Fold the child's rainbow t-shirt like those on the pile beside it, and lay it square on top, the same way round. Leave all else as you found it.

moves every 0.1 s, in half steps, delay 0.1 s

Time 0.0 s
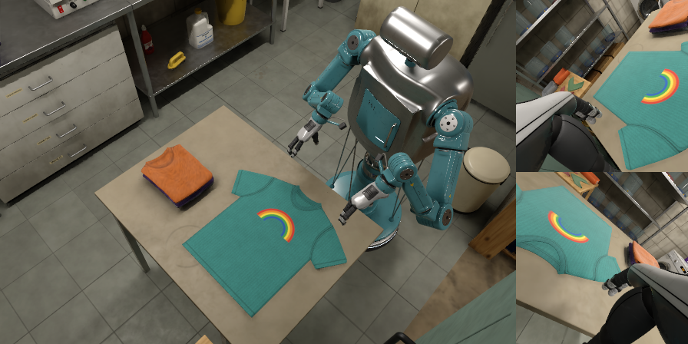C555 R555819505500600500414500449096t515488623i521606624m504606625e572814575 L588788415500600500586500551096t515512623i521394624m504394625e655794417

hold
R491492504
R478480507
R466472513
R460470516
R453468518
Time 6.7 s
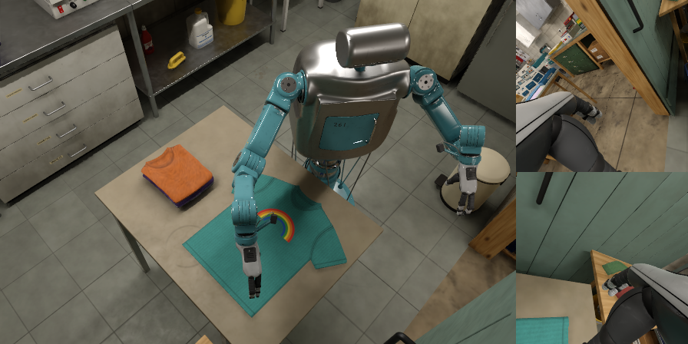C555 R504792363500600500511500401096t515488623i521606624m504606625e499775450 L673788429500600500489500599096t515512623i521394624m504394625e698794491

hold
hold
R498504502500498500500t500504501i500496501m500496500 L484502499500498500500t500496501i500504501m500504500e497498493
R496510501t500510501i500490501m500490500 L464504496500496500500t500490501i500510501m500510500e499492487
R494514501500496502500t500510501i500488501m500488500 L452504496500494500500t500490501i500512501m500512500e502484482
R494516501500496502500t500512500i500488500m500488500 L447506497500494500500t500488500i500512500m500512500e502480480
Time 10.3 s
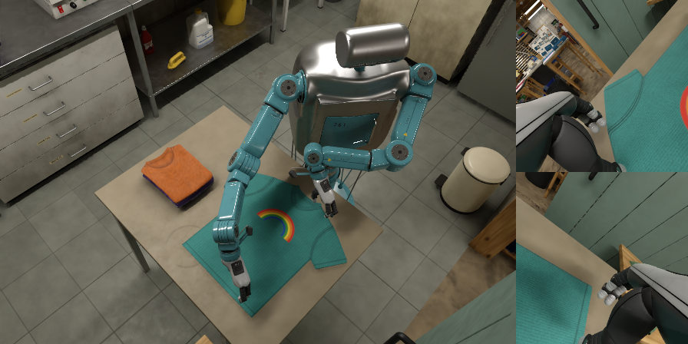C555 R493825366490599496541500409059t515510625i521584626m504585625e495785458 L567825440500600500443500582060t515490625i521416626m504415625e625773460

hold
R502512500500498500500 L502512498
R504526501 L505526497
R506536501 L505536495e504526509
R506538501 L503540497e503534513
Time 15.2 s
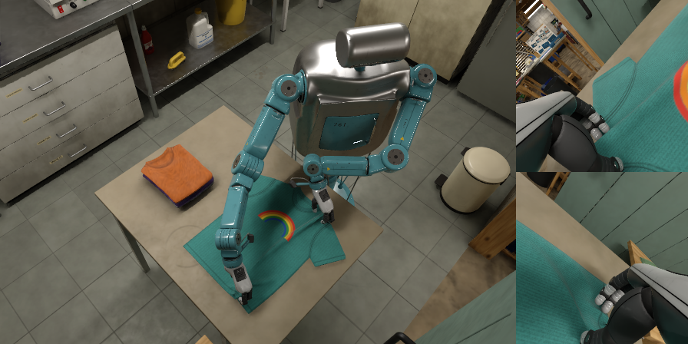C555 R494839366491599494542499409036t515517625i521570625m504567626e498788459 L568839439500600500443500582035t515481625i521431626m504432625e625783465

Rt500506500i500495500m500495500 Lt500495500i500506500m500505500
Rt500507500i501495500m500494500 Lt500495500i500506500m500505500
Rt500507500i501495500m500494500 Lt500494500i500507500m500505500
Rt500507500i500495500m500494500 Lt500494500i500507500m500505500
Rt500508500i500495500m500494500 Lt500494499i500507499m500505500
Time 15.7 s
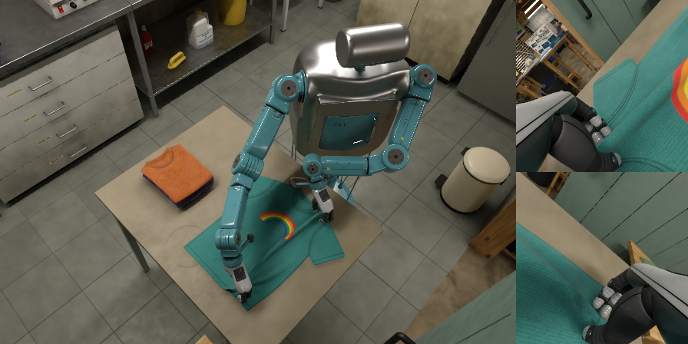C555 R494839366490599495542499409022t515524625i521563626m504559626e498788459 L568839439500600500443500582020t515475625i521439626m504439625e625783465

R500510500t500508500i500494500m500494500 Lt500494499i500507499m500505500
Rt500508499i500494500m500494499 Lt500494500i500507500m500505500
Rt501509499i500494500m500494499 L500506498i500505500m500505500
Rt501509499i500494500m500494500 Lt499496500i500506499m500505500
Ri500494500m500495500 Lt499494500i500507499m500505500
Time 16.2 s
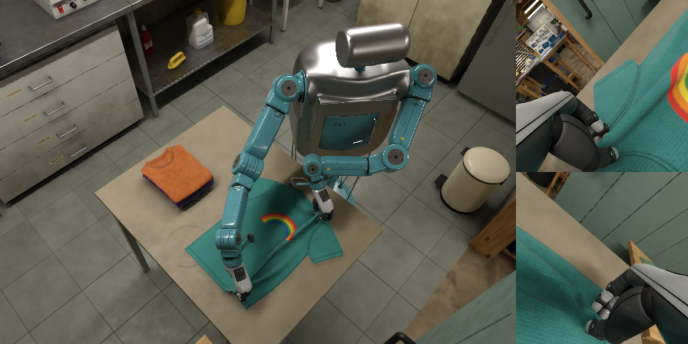C555 R494839366491599494542499409005t515532625i521555626m504551626e498788459 L568839439500600500443500582006t516468625i521448626m504447625e625783465

Rt500507499i500493499m500496499 Lt499494500m500505500
Rt500504499i500495499m500498499 Lt500493500m500505500
Rt501516495i499490496m500494497 Lt501486496i499507497m500504498
Rt503527489i498483492m501490495 Lt502474490i497516493m500509495
Rt504535484i497478489m501488493 Lt504465484i496522489m501512493
Rm501488493 Li496522489
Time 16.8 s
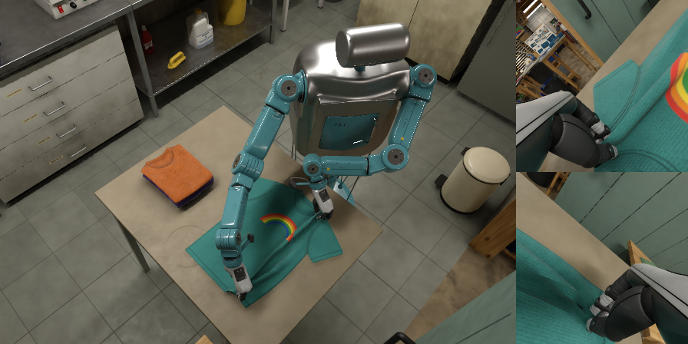C555 R494839366491599495542499409001t515534625i521551626m505549626e498788459 L568839439499600500443500582000t516465625i523451625m503451625e625783465

Lt503465484
Li496522489
hold
hold
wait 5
R498498502 L502496500
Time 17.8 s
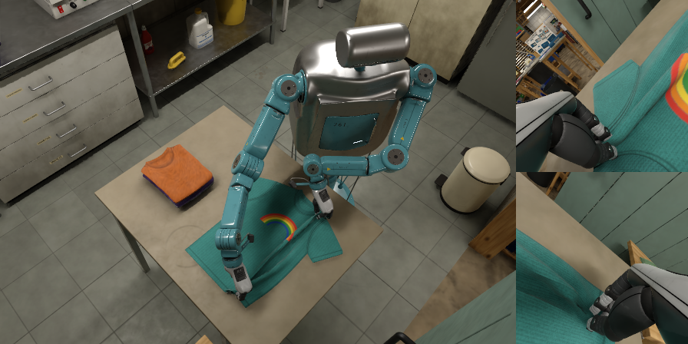C555 R494839366491599494542499409000t515534625i522551626m503548626e498788459 L568839439499600500443500582000t515466625i521451625m502452625e625783465

R498486502 L502486500e502502500
R498474502 L502472500e502498498
R498464502 L502464502
R496458501 L502460502
R496456501 L500458500
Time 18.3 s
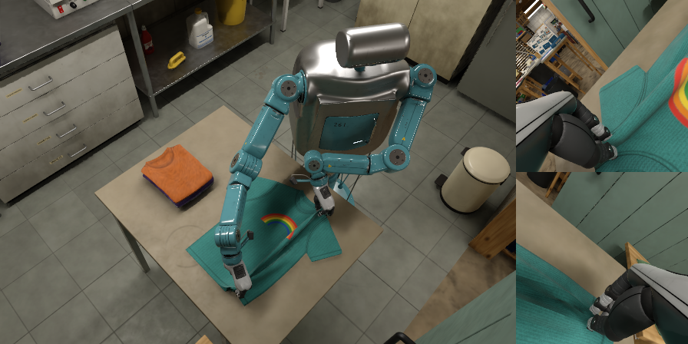C555 R494832366490599495542499409000t515535625i522550626m503548626e496787459 L568832439500600500443500582000t515466625i521451625m502452625e626781464

R496454501502500498500 L498456502e497466485
R498452502 L497454503e494450478
R498450502 L497454503e494444478
R495454503 L497454503e494444480
R495454503 L497452503500498498500e493444484
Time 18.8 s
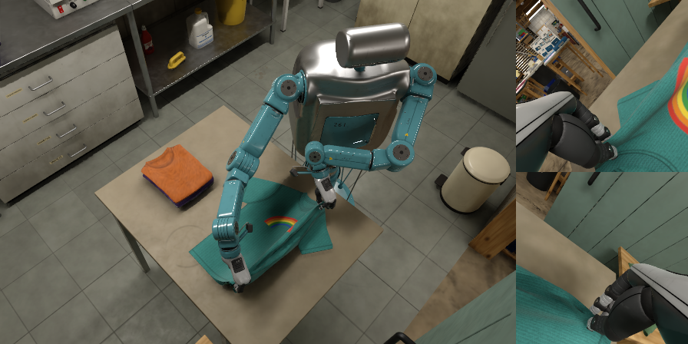C555 R493819367491599496542500409000t515535625i522550626m503548626e494784459 L567820440500600500443500582000t515466625i521451625m502452625e625769459

R497456505 L497454505e492448488
R495460505 L495458505e493454492
R493464505 L495462505e495460495
R493468503 L495468505e495466497
R495474503 L495474505e498474498
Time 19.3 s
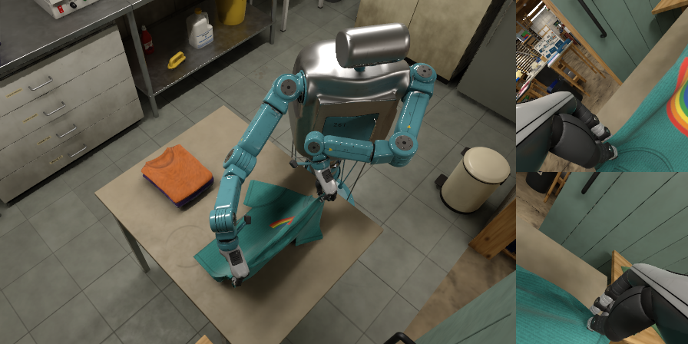C555 R491809368491600496542500409000t515535625i522550626m503548626e491781458 L566809441501600500442500582000t515466625i521451625m502452625e623758457

R498486502 Le498486500
hold
L500500500
R500500500
hold
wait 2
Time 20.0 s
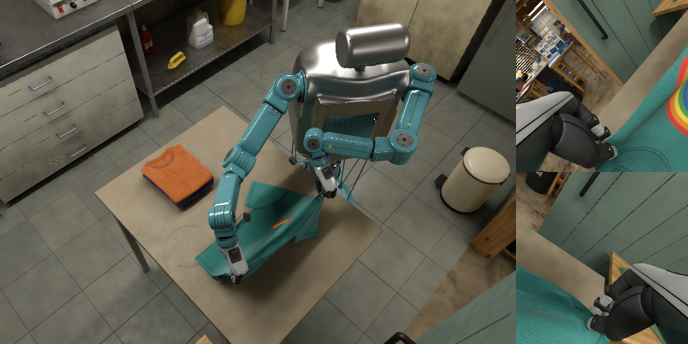C555 R491807368491600496542500409000t515535625i522550626m503548626e491780458 L566807442501600500442500582000t515466625i521451625m502452625e623756457

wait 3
R498488502500502500500 L502488498500504502500
R497476503500504500500 L502474498
R497468505498506500500 L505468497498506500500e510470494
R496466507498506498500 L505466497498506498500e505464495
R496464509498506498500 L507464495498506498500e507456495
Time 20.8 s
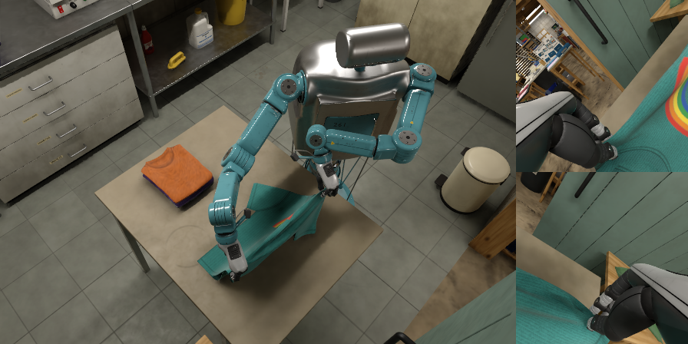C555 R490801370491600496539499408000t515535625i522550626m503548626e490779458 L567801441501600499446501584000t515466625i521451625m502452625e625751456

R496460509498506498500 L509460496498506498500e511450496
R497458512499506496500 L513458495498506498500e515444497
R497456514497506495500 L514458493498506498500e515444499
R497456514497508495500 L516456491497508497500e520442500
R497454514499508496500 L519454490497508497500e522440503
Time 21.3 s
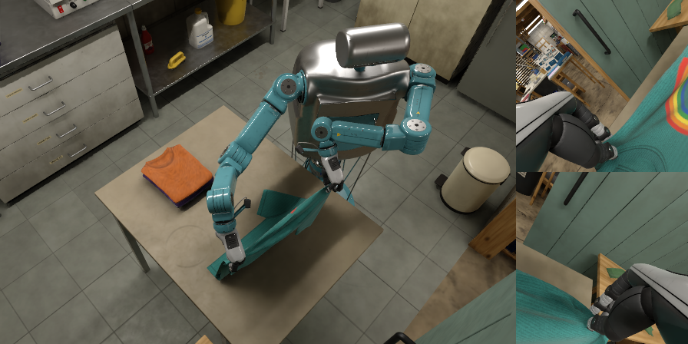C555 R490790373495600494533496406000t515535625i522550626m503548626e487777459 L570790439502600496451504587000t515466625i521451625m502452625e628737455

R499452514499510496500 L521452488497508497500e527434506
R501452515497510495500e498494500 L523450487498510498500e527438508
R502452517497510495500e493492503 L526450485497512497500e534450505
R507452516497510495500 L528450486497512497500
R506452518497512495500 L528452484497512497500e536464506
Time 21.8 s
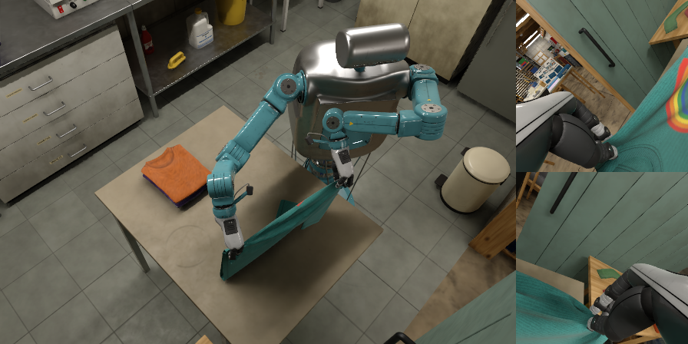C555 R490778377498600492524492403000t515535625i522550626m503548626e485774459 L576777436504600493460508591000t515466625i521451625m502452625e636723457

R506454518497512495500 L531452480495512497500e538448514
R506452520495512495500 L535452479495512497500e544454514
R508450520495512495500 L540452478497512497500e547468510
R512452519495514495500 L538454474497514497500e551476509
R514456519497514495500 L539454472495514497500
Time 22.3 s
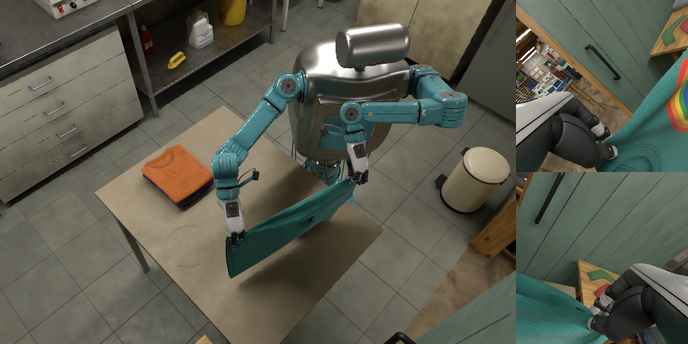C555 R493765382501599487512487402000t515535625i522550626m503548626e485772459 L586765429506599488471513595000t515466625i521451625m502452625e648713460

R516458520497514495500 L539454472495514497500
R516458520495514495500 L539456472495514497500
R519462518495514497500 L539460472494514499500
R520464519495514497500e496488499 L539464472494514499500
R520464519495512497500e487480505 L538466474495514497500
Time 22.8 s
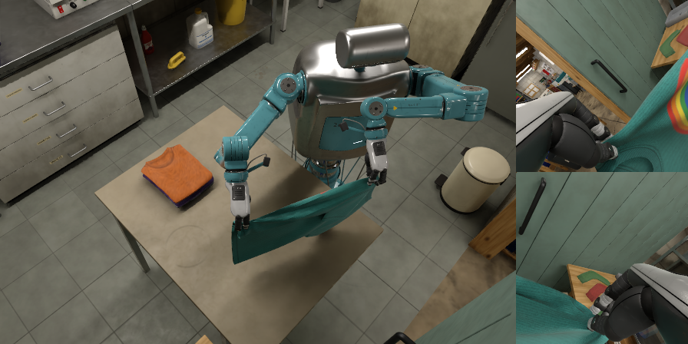C555 R498754386503598482499482402000t514535625i522550626m503548626e485770458 L596754422506598483484518597000t516466625i521451625m502453625e662710462

R520464519495512495500e482476506 L538466474495512497500
R520470519495512495500e482476506 L534468475494512499500
R521474517495512497500e484478507 L532472476494512499500
R519474516497512497500e484476507 L529474478494512499500e538510506
R519474516497510497500e487474505 L529476480496512499500
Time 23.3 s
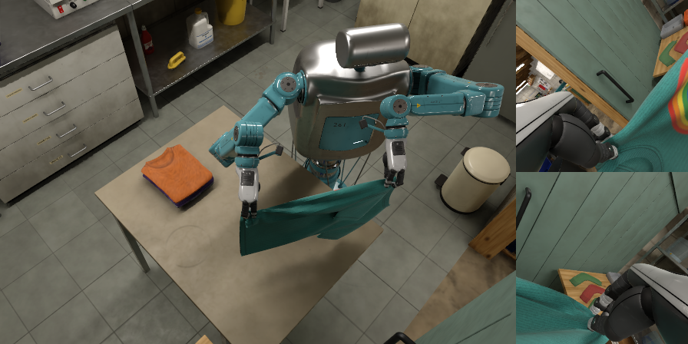C555 R503746391504597477487478403000t514535624i522550626m503549626e480764460 L604746415505597477495523597000t516466625i521451625m502453625e673710465

R517478514497510497500e491480502 L527482479496510499500
R516482512496508499500e496482499 L523484480496508499500
R509490506 L513492488
hold
hold
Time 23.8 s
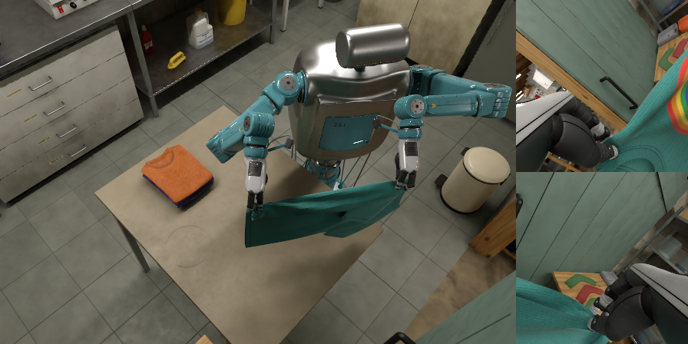C555 R506743393503597475482476405000t514535624i522550626m503549626e479760460 L609743411504597475501525597000t516466625i521451625m502453625e678711466

hold
hold
hold
hold
hold
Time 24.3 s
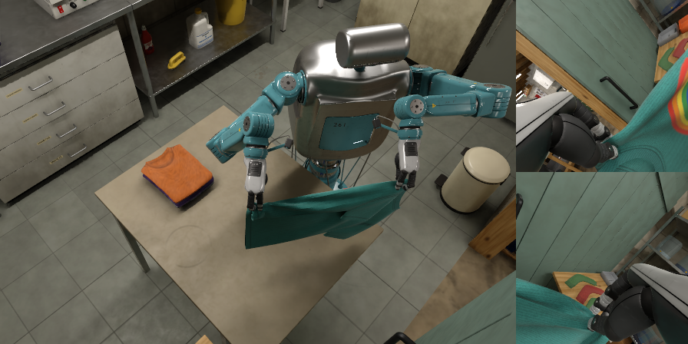C555 R506743393503597475482476405000t514535624i522550626m503549626e479760460 L609743411504597475501525597000t516466625i521451625m502453625e678711466

hold
hold
hold
L500498500500502500500
hold
hold
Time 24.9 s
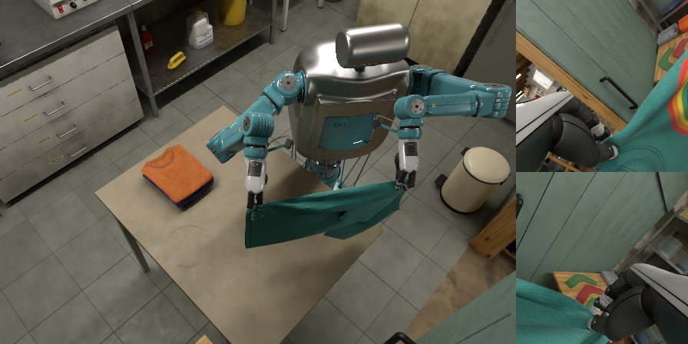C555 R506743393503597475482476405000t514535624i522550626m503549626e479760460 L609742411504597475501525597000t516466625i521451625m502453625e678711466

hold
B500501497
B499504490
B497507479
B496511469
Lm503511495 B496514459
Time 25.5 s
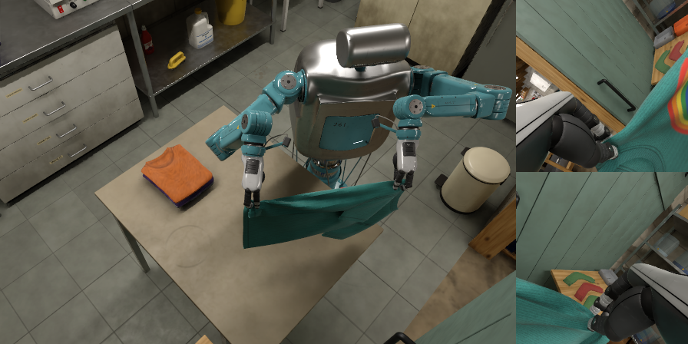C555 R502743398502597475477476406000t514535624i522550626m503549626e478760468 L605742411503597475506525597000t516466625i521451625m502453625e677711462

B495517451
R500500500 B494520443
Lm502510494 B493523436
L502500502 B493524430
B493526426
